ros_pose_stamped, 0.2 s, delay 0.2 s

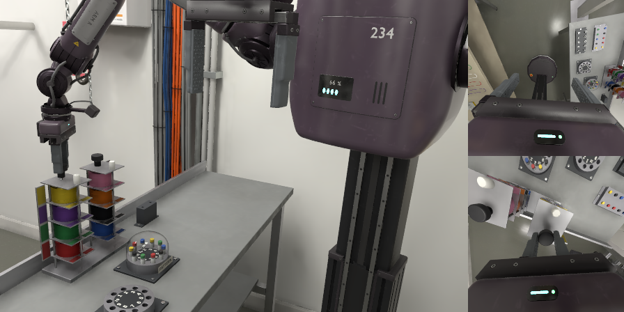R 304 -659 1085, 0 0 -100, 76 64 0, 30. L 443 -31 1364, 0 0 -100, 0 -100 0, 110. Base. Camera 815 247 1424, -77 -57 -29, -60 80 6
right_pose: {position: {x: 0.3042, y: -0.6594, z: 1.0853}, orientation: {x: 0.421, y: 0.907, z: 0.000, w: 0.000}}
right_gripper: {position: 0.0302}
left_pose: {position: {x: 0.4430, y: -0.0307, z: 1.3637}, orientation: {x: -1.000, y: 0.000, z: 0.001, w: 0.001}}
left_gripper: {position: 0.1100}
base: {forward: 0.0000, left: 0.0000, turn_left: 0.000}

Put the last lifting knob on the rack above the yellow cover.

right_pose: {position: {x: 0.3036, y: -0.6592, z: 1.0827}, orientation: {x: 0.468, y: 0.884, z: 0.000, w: 0.000}}
right_gripper: {position: 0.0002}
left_pose: {position: {x: 0.4428, y: -0.0307, z: 1.3637}, orientation: {x: -1.000, y: 0.000, z: 0.001, w: 0.002}}
base: {forward: -0.0002, left: -0.0001, turn_left: 0.000}
